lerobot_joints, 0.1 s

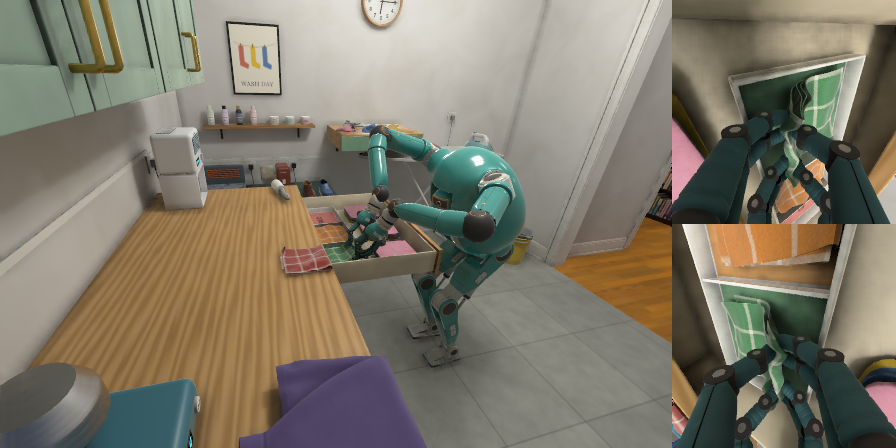R joints 140 27 -121 96 -108 41 104, 572 69 800, 49 17 -85, -85 -11 -51, 0, tips 0 -15 146, 12 0 146, -12 2 147. L joints 94 68 -72 117 -125 64 70, 572 146 800, 50 -16 -85, 85 -10 52, 0, tips 0 11 145, 12 -3 147, -12 -4 147. Torso joints 372. Base. Camera 940 1108 1433, -24 -86 -44, -97 25 3
{"right_j1.pos": 140.1, "right_j2.pos": 27.1, "right_j3.pos": -121.2, "right_j4.pos": 95.9, "right_j5.pos": -108.3, "right_j6.pos": 40.6, "right_j7.pos": 104.0, "right_grip.pos": 0, "right_thumb_x.pos": 0.0, "right_thumb_y.pos": -15.3, "right_thumb_z.pos": 145.7, "right_index_x.pos": 11.5, "right_index_y.pos": 0.0, "right_index_z.pos": 146.4, "right_middle_x.pos": -11.5, "right_middle_y.pos": 2.4, "right_middle_z.pos": 146.9, "left_j1.pos": 94.3, "left_j2.pos": 68.3, "left_j3.pos": -72.4, "left_j4.pos": 116.7, "left_j5.pos": -124.7, "left_j6.pos": 64.0, "left_j7.pos": 70.4, "left_grip.pos": 0, "left_thumb_x.pos": 0.0, "left_thumb_y.pos": 10.8, "left_thumb_z.pos": 145.1, "left_index_x.pos": 11.5, "left_index_y.pos": -3.1, "left_index_z.pos": 147.4, "left_middle_x.pos": -11.5, "left_middle_y.pos": -4.4, "left_middle_z.pos": 146.8, "t1.pos": 372.4, "forward.pos": 0.0, "left.pos": 0.0, "turn_left.pos": 0.0}

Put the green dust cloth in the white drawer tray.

{"right_j1.pos": 140.1, "right_j2.pos": 27.1, "right_j3.pos": -121.3, "right_j4.pos": 95.9, "right_j5.pos": -108.4, "right_j6.pos": 40.6, "right_j7.pos": 104.0, "right_grip.pos": 9, "right_thumb_x.pos": 0.0, "right_thumb_y.pos": -17.2, "right_thumb_z.pos": 145.1, "right_index_x.pos": 11.5, "right_index_y.pos": 15.3, "right_index_z.pos": 146.4, "right_middle_x.pos": -11.5, "right_middle_y.pos": 15.6, "right_middle_z.pos": 146.3, "left_j1.pos": 94.3, "left_j2.pos": 68.3, "left_j3.pos": -72.4, "left_j4.pos": 116.7, "left_j5.pos": -124.7, "left_j6.pos": 63.9, "left_j7.pos": 70.4, "left_grip.pos": 9, "left_thumb_x.pos": 0.0, "left_thumb_y.pos": 16.7, "left_thumb_z.pos": 145.1, "left_index_x.pos": 11.5, "left_index_y.pos": -15.3, "left_index_z.pos": 146.3, "left_middle_x.pos": -11.5, "left_middle_y.pos": -15.7, "left_middle_z.pos": 146.7, "t1.pos": 372.6, "forward.pos": -0.1, "left.pos": 0.0, "turn_left.pos": 0.0}
